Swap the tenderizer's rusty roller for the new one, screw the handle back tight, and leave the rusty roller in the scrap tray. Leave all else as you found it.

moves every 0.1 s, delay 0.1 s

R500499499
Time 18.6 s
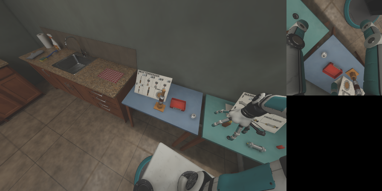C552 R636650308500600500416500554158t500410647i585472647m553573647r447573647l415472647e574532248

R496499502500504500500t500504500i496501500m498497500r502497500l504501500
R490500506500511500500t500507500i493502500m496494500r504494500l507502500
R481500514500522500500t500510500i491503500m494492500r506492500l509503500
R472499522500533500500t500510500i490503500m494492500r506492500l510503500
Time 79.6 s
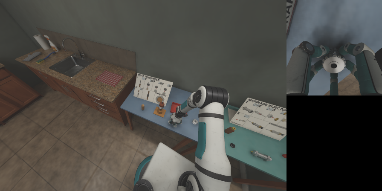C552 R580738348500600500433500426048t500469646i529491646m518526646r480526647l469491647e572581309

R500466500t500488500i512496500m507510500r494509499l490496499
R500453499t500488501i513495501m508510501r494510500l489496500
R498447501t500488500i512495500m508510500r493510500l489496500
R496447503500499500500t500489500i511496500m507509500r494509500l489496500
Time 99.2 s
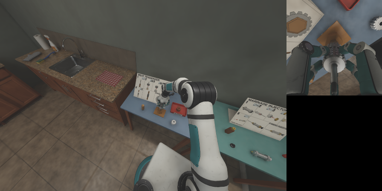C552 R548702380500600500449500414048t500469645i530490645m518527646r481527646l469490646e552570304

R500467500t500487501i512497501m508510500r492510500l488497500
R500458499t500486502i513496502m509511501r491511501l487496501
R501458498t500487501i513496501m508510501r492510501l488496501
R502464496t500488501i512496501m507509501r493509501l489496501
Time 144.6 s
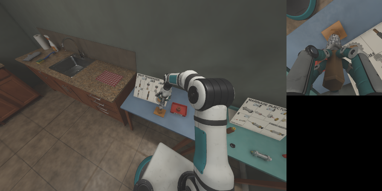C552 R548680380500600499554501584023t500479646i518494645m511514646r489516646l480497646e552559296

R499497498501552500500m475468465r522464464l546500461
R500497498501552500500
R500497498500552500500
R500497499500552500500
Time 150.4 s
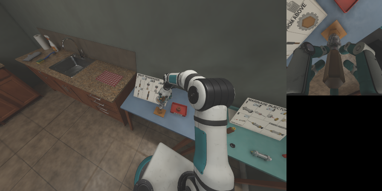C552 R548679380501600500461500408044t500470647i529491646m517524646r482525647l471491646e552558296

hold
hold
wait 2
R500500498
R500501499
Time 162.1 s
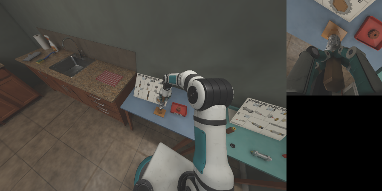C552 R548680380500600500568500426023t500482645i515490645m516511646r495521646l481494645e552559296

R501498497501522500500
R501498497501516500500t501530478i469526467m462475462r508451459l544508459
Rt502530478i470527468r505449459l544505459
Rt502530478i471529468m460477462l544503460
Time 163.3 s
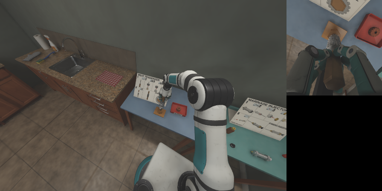C552 R548680380500600500565500424028t500479646i517488646m519511646r499524645l479495646e552558296

R501491497t500493500i508501500m503510500r491504501l494498500
R501483497t500487500i514500500m503515501r487504501l488495500
R500470498t500485501i516500501m503516501r485505501l487494501
R500460498t500487501i515499501m503514501r487506501l487494501
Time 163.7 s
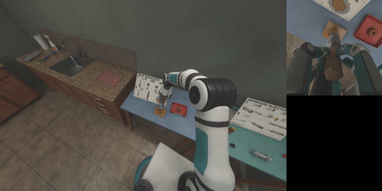C552 R548675380500600500566500425043t500470646i526488646m521521646r489527646l471492646e552557294

R499455497t500489501i512498501m504511501r489508501l489495501
R499455493t500490500i511498500m505510500r490509500l489496500
R500457485t500489500i511497500m506510500r491509500l489496500
R500462478t500489500i512497500m507510500r492509500l489496500
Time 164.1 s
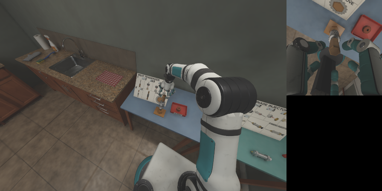C552 R547656378500600501566500425071t500455647i541486647m526534647r476535647l458487647e553549287

R500470476t500489500i512496500m507510500r492510500l489496500
R500479478m505508500
R501487484
R501492490
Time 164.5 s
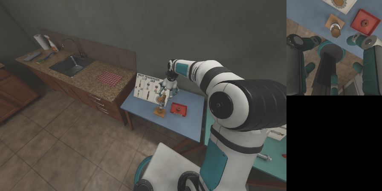C552 R547644369500600501566500425097t500443647i553482647m533545647r467546647l446482647e553541275

R501496495
hold
hold
hold
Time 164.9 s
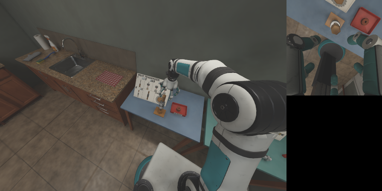C552 R548643368500600500566500425098t500443647i554482647m533546647r467546647l446482647e553540274

hold
hold
hold
hold
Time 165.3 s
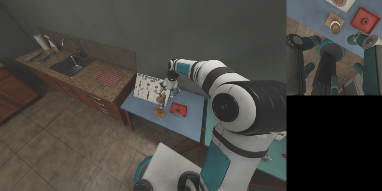C552 R548643368500600500566500425098t500443647i554482647m533546647r467546647l446482647e553540274

hold
hold
hold
hold
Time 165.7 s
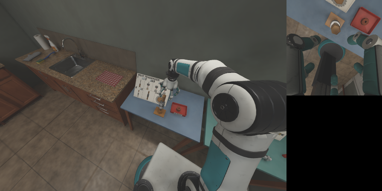C552 R548643368500600500566500425098t500443647i554482647m533546647r467546647l446482647e553540274

done
